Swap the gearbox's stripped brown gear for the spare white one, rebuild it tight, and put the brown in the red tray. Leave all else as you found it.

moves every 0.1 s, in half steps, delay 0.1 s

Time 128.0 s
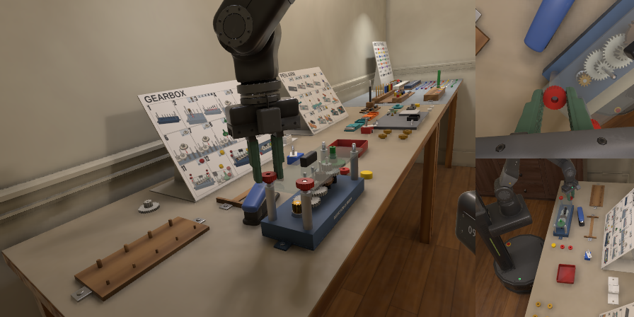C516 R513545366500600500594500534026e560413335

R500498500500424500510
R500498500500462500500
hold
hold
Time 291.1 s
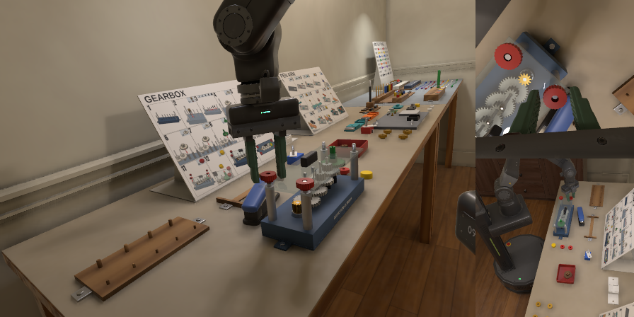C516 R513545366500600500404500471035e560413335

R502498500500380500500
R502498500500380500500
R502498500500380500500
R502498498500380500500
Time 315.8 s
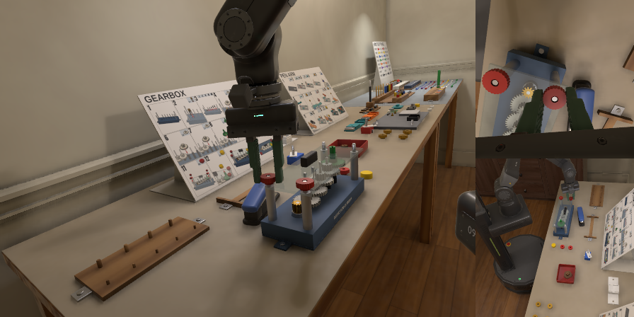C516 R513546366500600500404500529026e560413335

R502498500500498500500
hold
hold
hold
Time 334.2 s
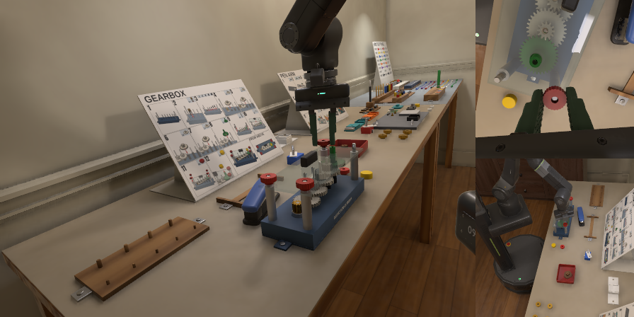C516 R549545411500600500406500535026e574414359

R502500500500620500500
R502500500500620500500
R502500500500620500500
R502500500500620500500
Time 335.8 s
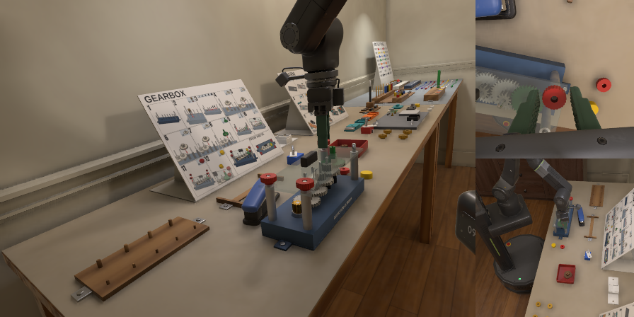C516 R549545412500600500536500593036e574414359

R500498498500402500500
R502500498502382500500
R502500498502380500500
R500498498500380500500
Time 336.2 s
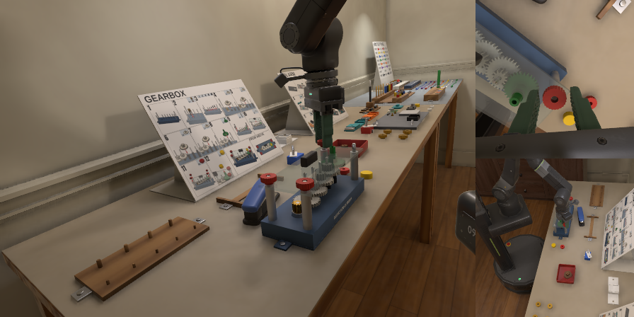C516 R549546412500600500480500598036e574414359

R500498500500380500500
R502498498500380500500
R502498498500380500500
R502498498500380500500
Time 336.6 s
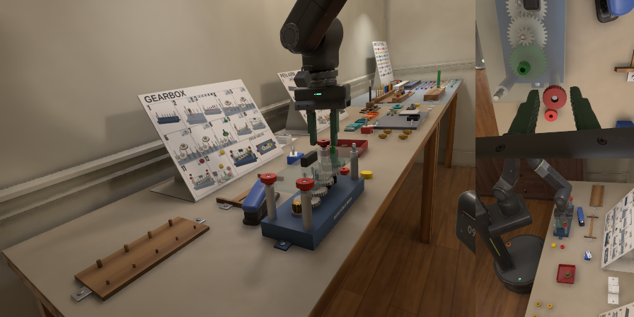C516 R549545412500600500411499546036e574414359

R500500498502380500500
R500500498502380500500
R502498498500380498500
R502498498500380498500
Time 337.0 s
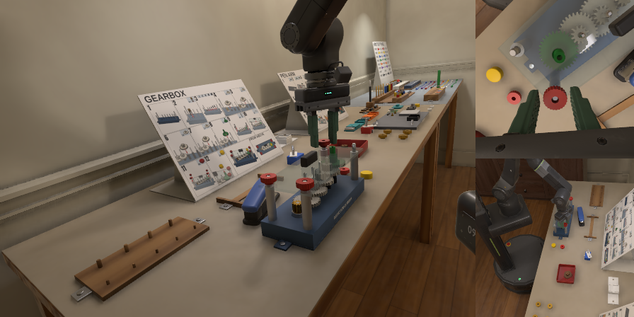C516 R549545412499600501409500460036e574414359

R500500498500380500500
R500500498500382500500
R502498498500382500500
R502498498502380500500
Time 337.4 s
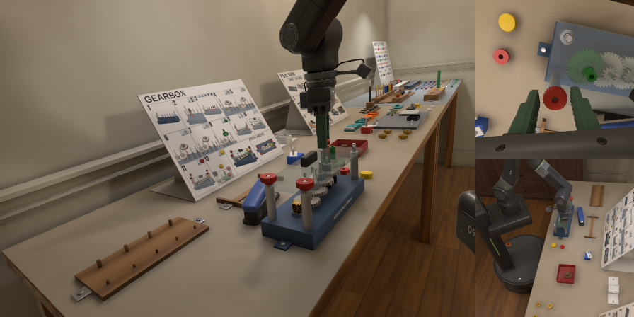C516 R549546412500600500473500404036e574414360

R502498498502380500500
R500498498500380500500
R500498498500380500500
R502500498500380500500
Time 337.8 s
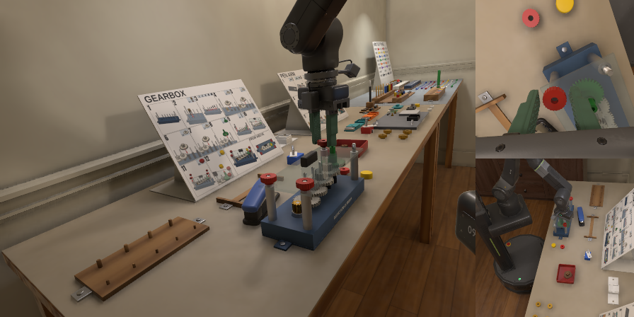C516 R549545412500600500558500419036e574414360

R502500498500380500500
R502498498500380500500
R500498498502388500480
R500498498502424500500
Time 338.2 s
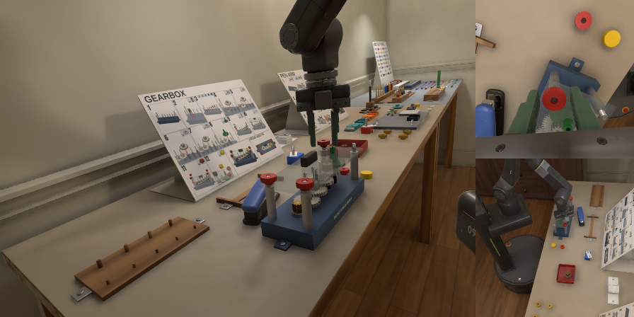C516 R549546412500600500600500494036e574414360

R502498498500464500500
R502498498500488500500
hold
hold
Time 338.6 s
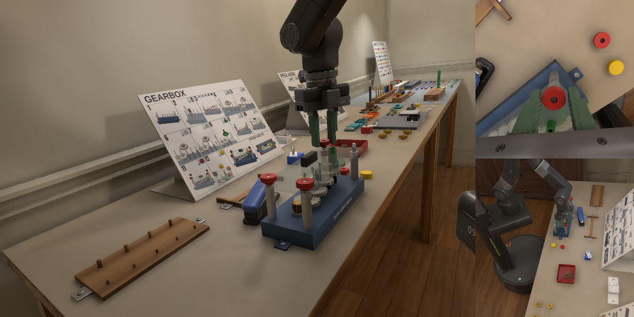C516 R549545412500600500595500530027e574414359

hold
hold
R502500498500550500500
R502500498500600500500
R502500498500618500500
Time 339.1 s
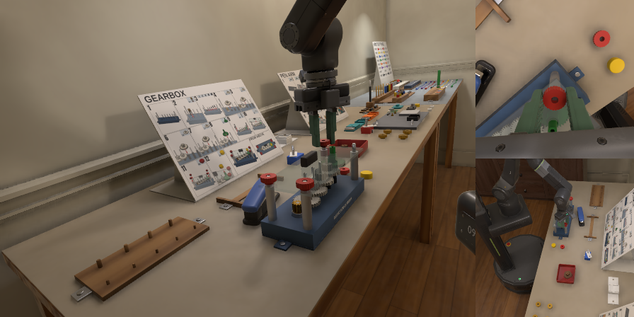C516 R549545412500600500599500517026e574414359

R502500498500618500500
R502500498500620500500
R502500498500620500500
R502500498500620500500
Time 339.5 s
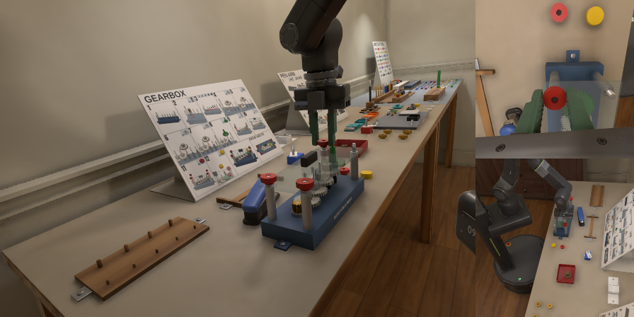C516 R549545412500600500576500435026e574414359

R502500498500620502500
R502500498500620502500
R502500498500620500500
R502500498500620500500
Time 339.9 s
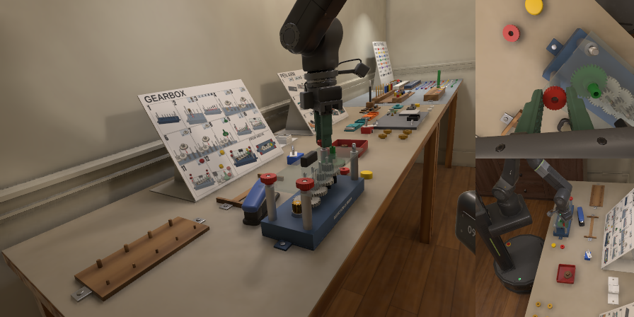C516 R549545411500600500497500400026e574414360

R502500500500620500500
R502500500500620500500
R502500500500620500500
R502500500500620500500
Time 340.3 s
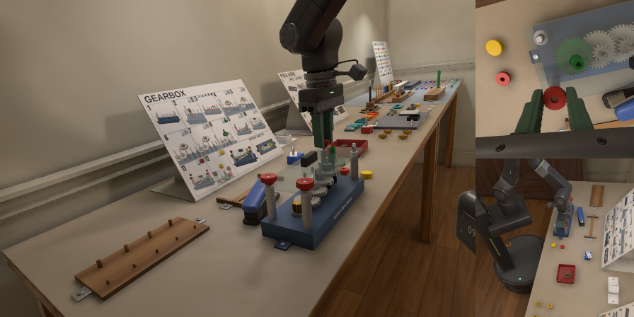C516 R549546411500600500421500439026e574414360

R502500500500620500500
R502500500500620500500
R502500500500620500500
R502500500500620500500
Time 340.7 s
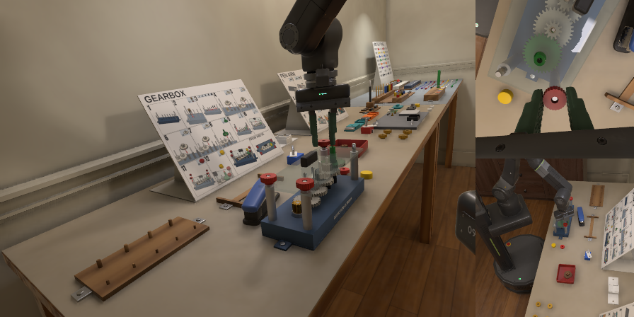C516 R549546411500600500403500524026e573414360

R502500500500620500500
R502500500500620500500
R502500500500620500500
R502500500500620500500
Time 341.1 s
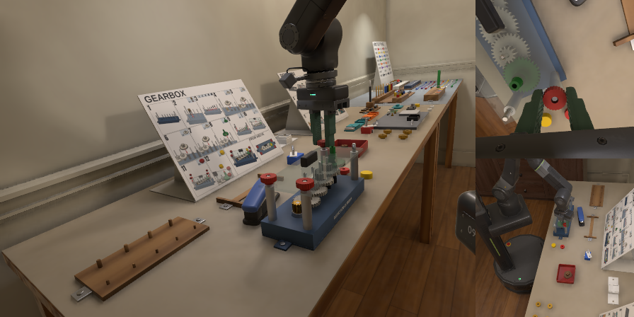C516 R549546411500600500457500590026e573414360

R502500500500612500514
R504500500500576500509
R504500498500536500500
R502500498500512500500
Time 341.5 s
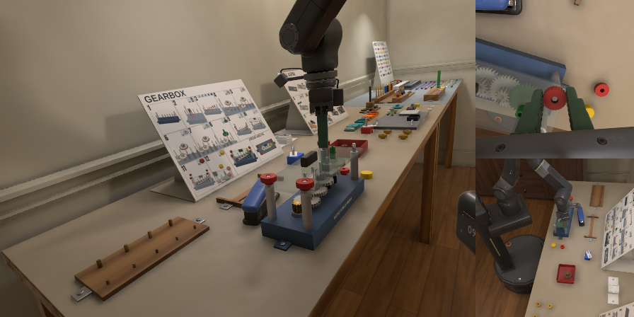C516 R549546412500600500531500595026e573414360

hold
hold
hold
R502498498
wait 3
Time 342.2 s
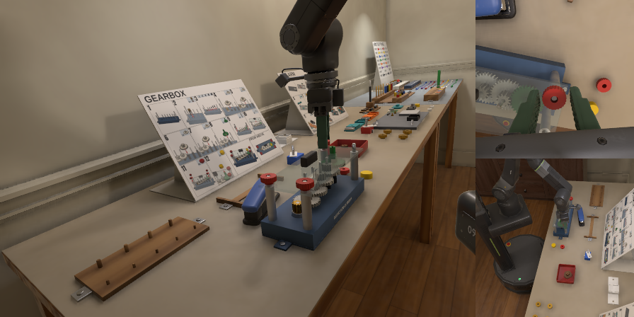C516 R549546412500600500536500593035e574414360

R500498498502452500500
R500498498502402500500
R502498498500382500500
R502500500500380500500
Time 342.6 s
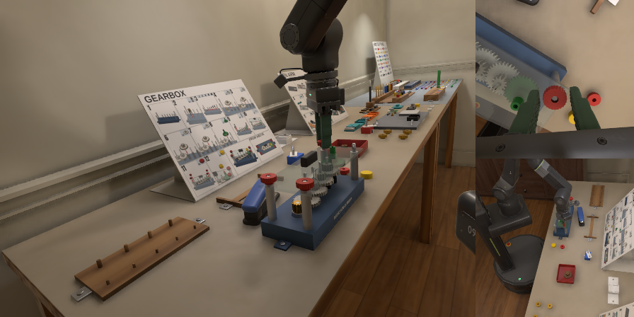C516 R549546411500600501491499600035e573414359

R500500500500380500500
R500498498500380500500
R500498498500380500500
R502498498500380500500
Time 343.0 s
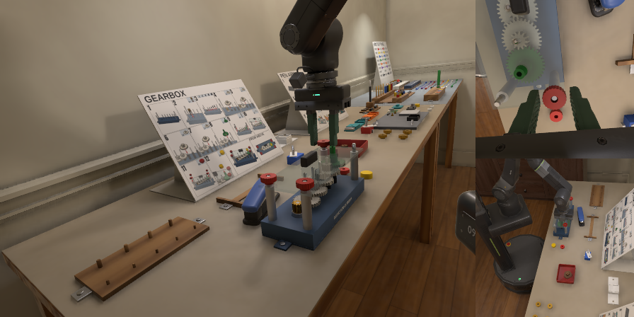C516 R549546412500600500417499556035e574414360

R502500498500380500500
R502498498500380500500
R502498498502380500500
R500498498502380500500
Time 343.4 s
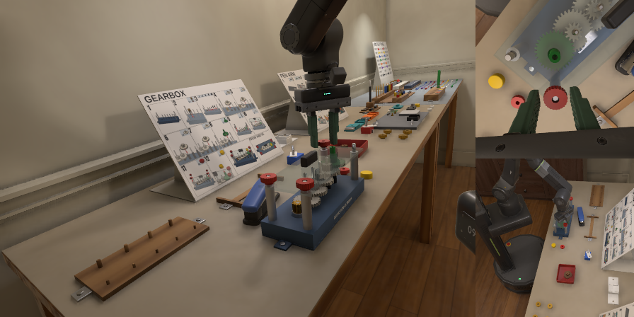C516 R549546412499600500405500470035e574414360

R500500496500380498500
R500500498500380498500
R502498498500380500500
R502498498500382500500
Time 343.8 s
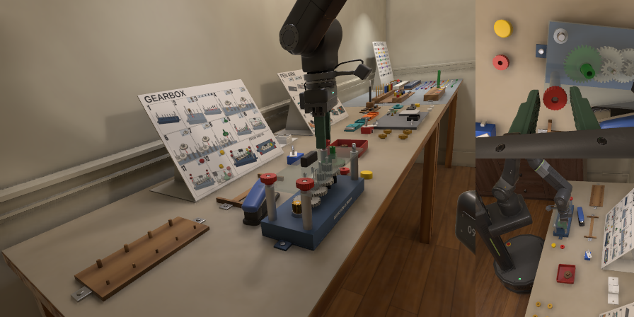C516 R549546412500600500463500407035e573414360

R502498498500382500500
R500500498500380500500
R502498498502380500500
R502498498502380500500
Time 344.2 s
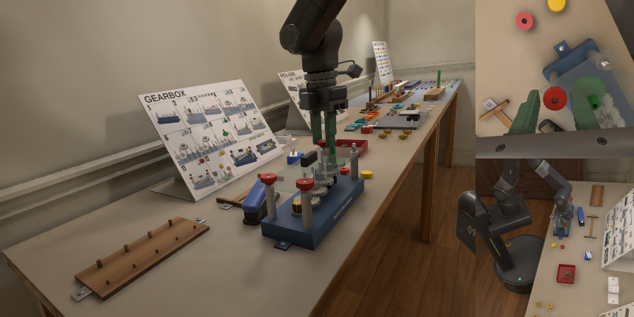C516 R549546412500600500549500413035e573414360

R500498498500380500500
R500500498500380500500
R502500498500380500500
R502498498500388500480
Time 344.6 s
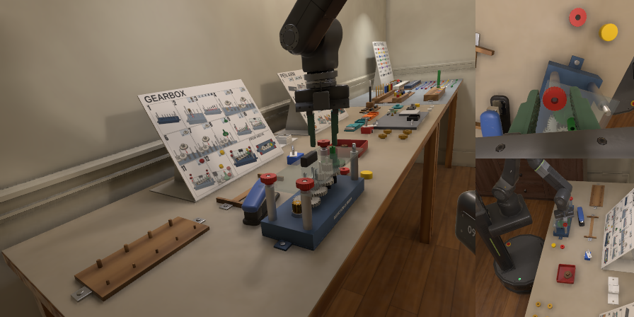C516 R549546412500600500599500483035e573414360

R500498498500424500500
R500498498500464500500
R502498498500488500500
hold
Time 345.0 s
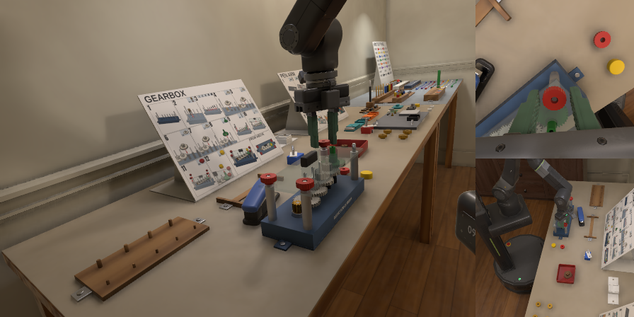C516 R549546412500600500595500530027e573414360

hold
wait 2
R502498498500550500500
R502498498500600500500
R502498498500618500500
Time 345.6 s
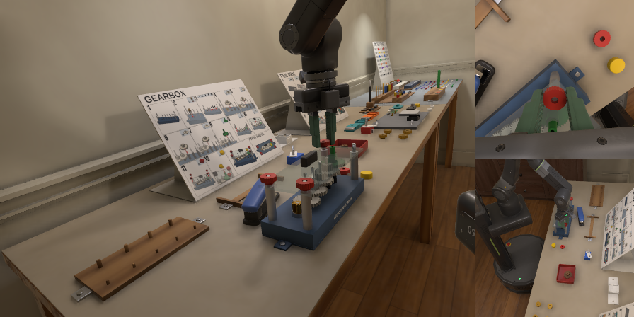C516 R549546412500600500599500517026e573414360

R502498498500618500500
R502498498500620500500
R502500498500620500500
R502500498500620500500
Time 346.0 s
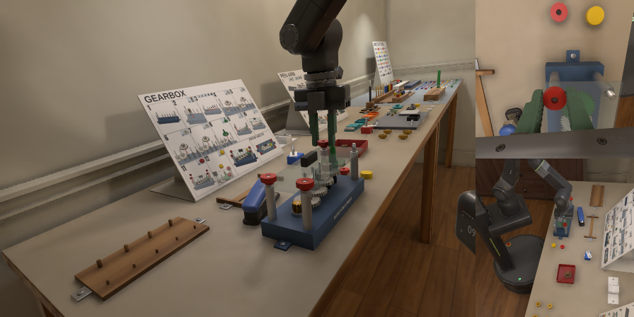C516 R549546412500600500576500435026e573414360

R502500498500620500500
R502500498500620500500
R502500498500620500500
R502500498500620500500
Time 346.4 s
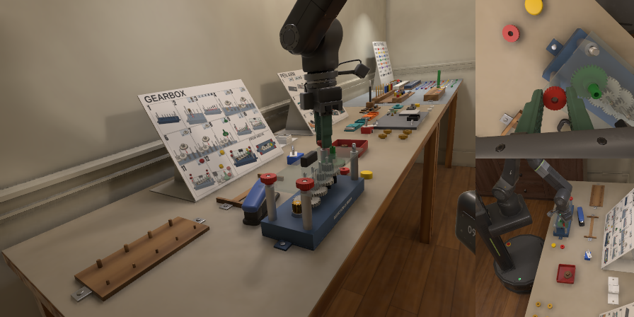C516 R549546411500600500497500400026e573414360

R502500500500620500500
R502500500500620500500
R502500500500620500500
R502500500500620500500
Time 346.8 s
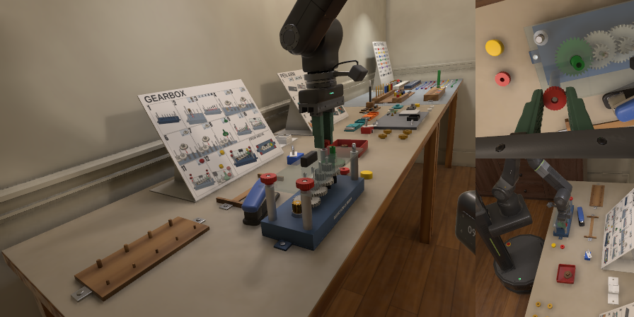C516 R549546411500600500421500439026e573414360

R502500500500620500500
R502500500500620500500
R502500500500620500500
R502500500500620500500
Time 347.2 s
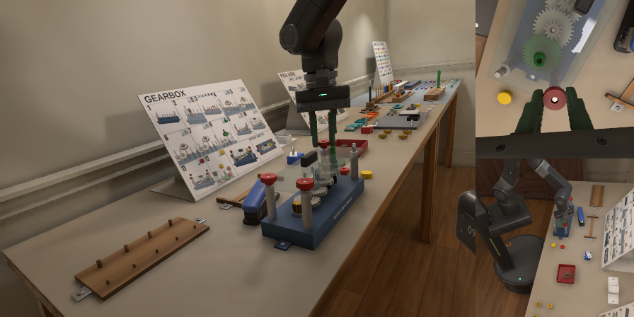C516 R549546411500600500403500524026e573414360

R502500500500620500500
R502500500500620500500
R502500500500620500500
R502500500500620500500
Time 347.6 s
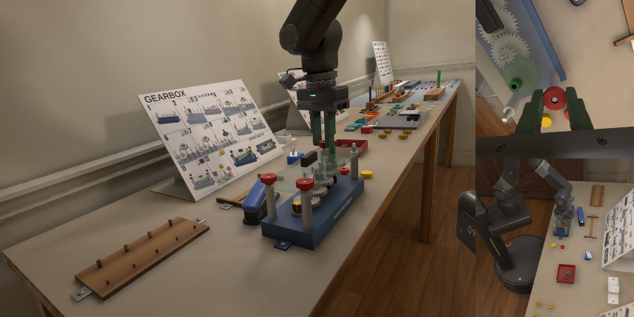C516 R549546411500600500457500590026e573414360

R504500500500614500515
R504500500500576500510
R504500498500536500500
R504500498500512500500
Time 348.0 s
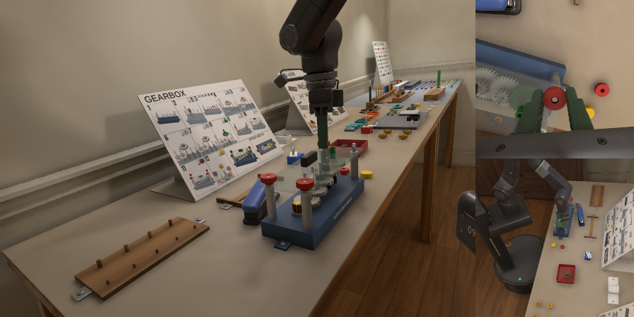C516 R549546412500600500531500595026e573414360

R502498500
hold
R500498498
hold
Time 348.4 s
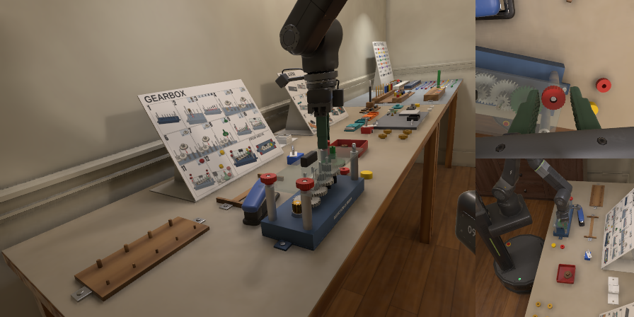C516 R549546412500600500536500593036e573414360

hold
R502498498500450500500
R502498498500402500500
R500500498500382500500
R500500498500380500500
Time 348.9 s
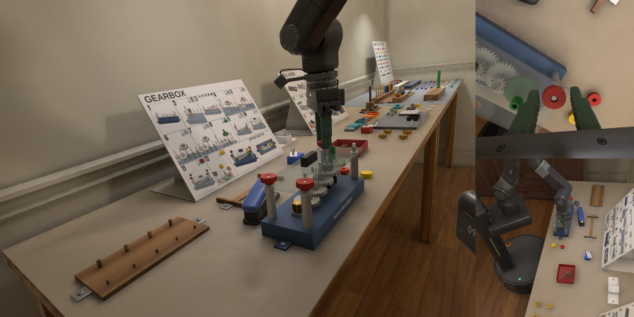C516 R549546412500600500491500600036e573414360

R500498498500380500500
R502498498500380502500
R502498498500380500500
R502498498500380500500
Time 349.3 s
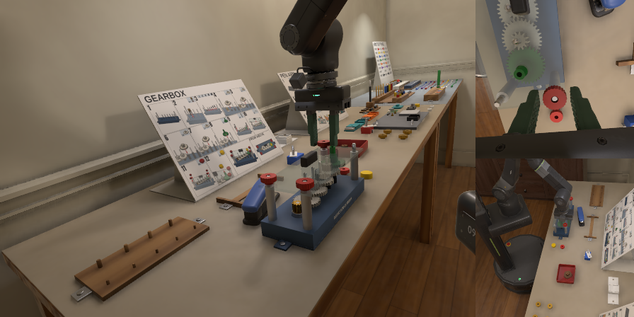C516 R549546412500600500417500555036e573414360

R500498498500380500500
R500500498500380500500
R500500498502380500500
R502498498500380500500
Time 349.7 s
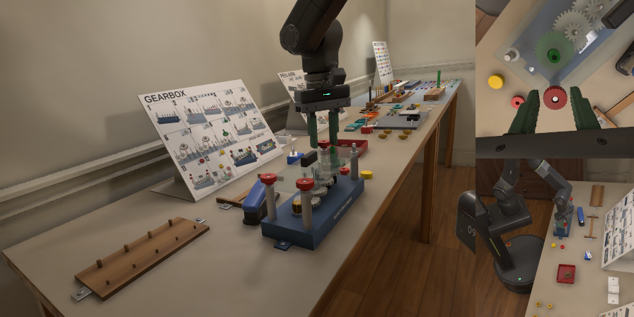C516 R549546412500600500405500470036e573414360

R502498498500380500500
R500498498500382500500
R502500498500382500500
R502498498502380500500
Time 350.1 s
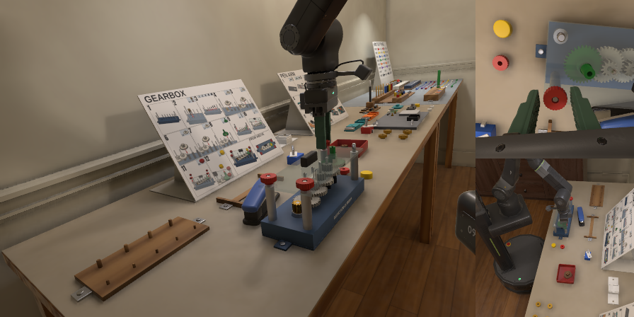C516 R549546412500600500463500407036e573414360

R502498498502380500500
R500498498500380500500
R500500498500380500500
R502500498500380500500
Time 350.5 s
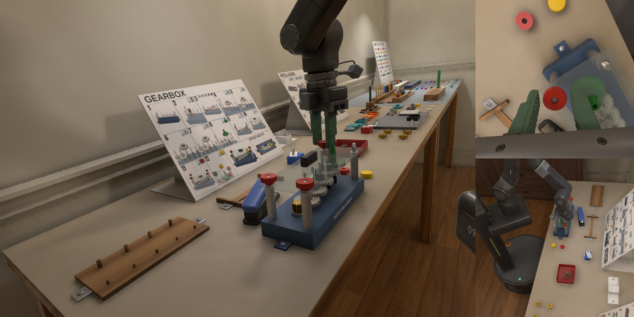C516 R549546412500600500549500413036e573414360

R502498498502380500500
R500498498502380500500
R500498498500380500500
R500498498500388500480
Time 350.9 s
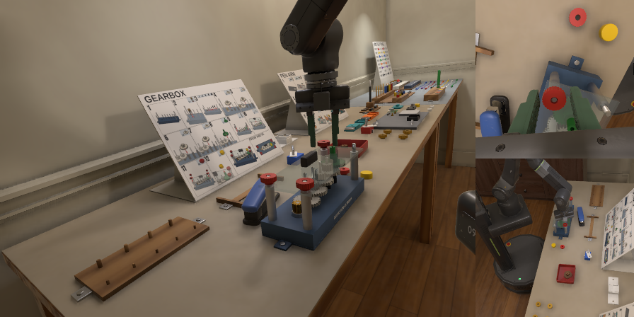C516 R549546412500600500599500483036e573414360

R502498498500424500500
R502500498500464500500
R502500498500488500500
hold
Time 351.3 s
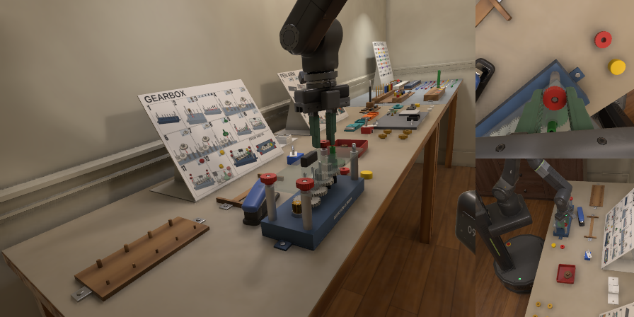C516 R549546412500600500595500530026e573414360

hold
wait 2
R502500498500550500500
R502500498500600500500
R502500498500618500500
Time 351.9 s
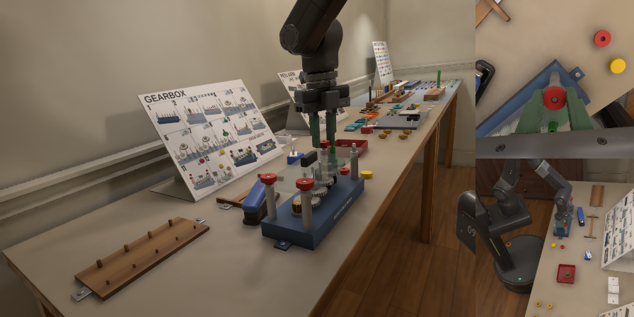C516 R549546412500600500598500517026e573414360

R502500498500620500500
R502500498500620500500
R502500498500620500500
R502500498500620500500
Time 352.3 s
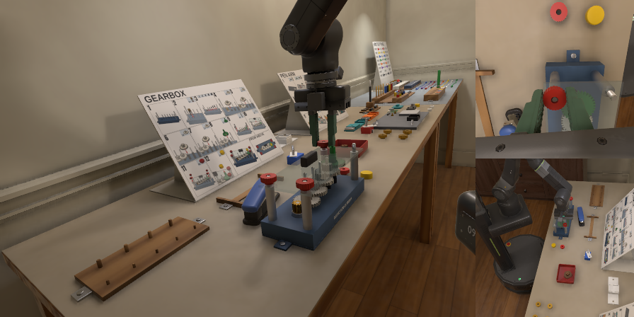C516 R549546412500600500576500435026e573414360

R502500498500620500500
R502500498500620500500
R502500498500620500500
R502500498500620500500
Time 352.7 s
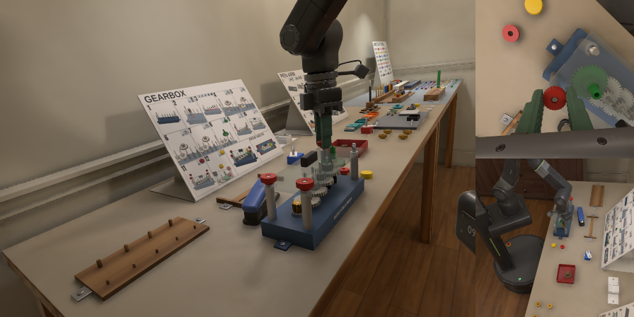C516 R549546411500600500497500400026e573414360

R502500500500620500500
R502500500500620500500
R502500500500620502500
R502500500500620502500
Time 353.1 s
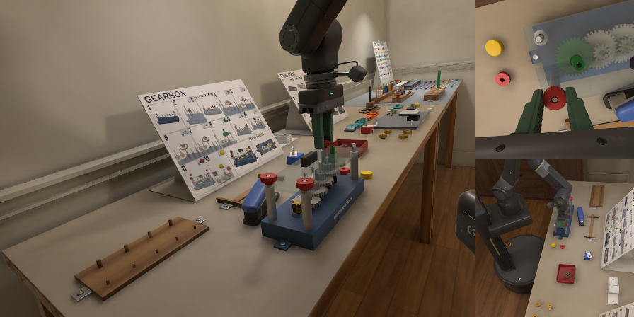C516 R549546411500600500420500440026e573414360

R502500500500612502500
R502500500500570500500
R502500500500526500500
hold
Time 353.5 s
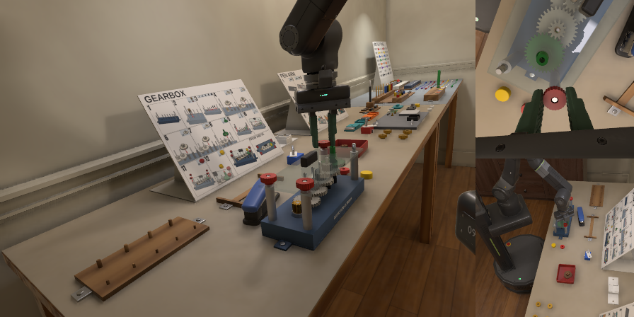C516 R549546411500600500400500509026e573414360

hold
R502500500500518502500
R502500500500536502500
R502500500500544500500
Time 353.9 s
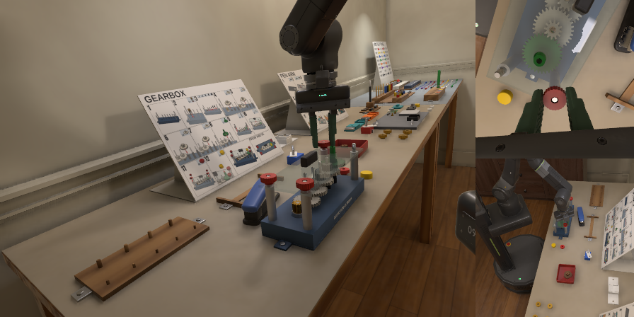C516 R549546411500600500401500516026e573414360

R502500500500546500500
R502500500500546500500
R502500500500546500500
R502500500500546500500
